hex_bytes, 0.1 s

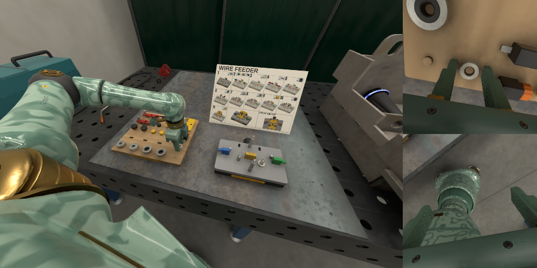R 305 156 14, 0 100 0, 82 0 -57, 110. L -100 454 397, 0 100 0, 24 0 97, 35. Base. Head 35 44. Camera 489, 0 70 72, 100 0 0

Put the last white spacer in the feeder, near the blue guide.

8008008008008008000008007FF8007E9809801DB2800800800800800
